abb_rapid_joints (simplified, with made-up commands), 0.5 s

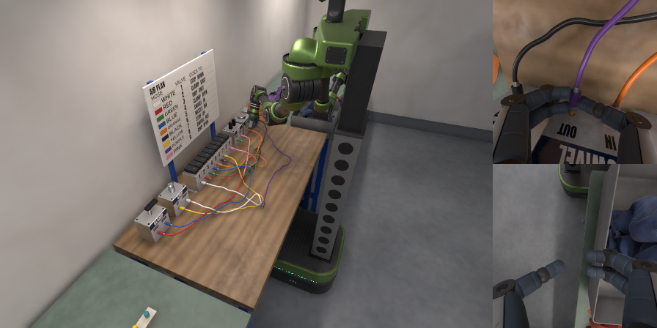R joints 97 10 109 -43 -108 -129, -46 -616 103, -3 16 -99, 98 18 0, 27, tips 0 -22 129, 12 21 131, -12 21 130. L joints -53 41 52 -23 -112 -37, 478 -244 39, 13 -18 -98, -3 98 -18, 7, tips 0 11 127, 12 -12 131, -12 -13 130. Torso joints 633. Base. Camera -154 1185 969, 34 -71 -62, -91 -42 -3
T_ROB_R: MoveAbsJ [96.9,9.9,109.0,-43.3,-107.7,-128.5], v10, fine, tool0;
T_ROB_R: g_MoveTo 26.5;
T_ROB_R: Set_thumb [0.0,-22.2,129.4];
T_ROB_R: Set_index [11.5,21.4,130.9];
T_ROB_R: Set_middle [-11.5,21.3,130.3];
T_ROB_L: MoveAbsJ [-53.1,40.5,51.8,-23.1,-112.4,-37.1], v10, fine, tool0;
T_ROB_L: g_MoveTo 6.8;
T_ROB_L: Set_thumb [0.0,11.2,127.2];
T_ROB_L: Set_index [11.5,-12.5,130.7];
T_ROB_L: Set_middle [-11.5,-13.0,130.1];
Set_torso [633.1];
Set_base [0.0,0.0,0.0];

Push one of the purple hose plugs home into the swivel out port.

T_ROB_R: MoveAbsJ [96.8,9.9,108.9,-43.3,-107.7,-128.5], v10, fine, tool0;
T_ROB_R: g_MoveTo 27.3;
T_ROB_R: Set_thumb [0.0,-22.4,129.1];
T_ROB_R: Set_index [11.5,21.3,131.0];
T_ROB_R: Set_middle [-11.5,21.6,130.4];
T_ROB_L: MoveAbsJ [-52.7,41.7,49.6,-23.0,-111.5,-37.2], v20, fine, tool0;
T_ROB_L: g_MoveTo 0.0;
T_ROB_L: Set_thumb [0.0,0.1,120.2];
T_ROB_L: Set_index [11.5,-0.5,123.7];
T_ROB_L: Set_middle [-11.5,-2.1,124.2];
Set_base [0.1,0.0,0.0];
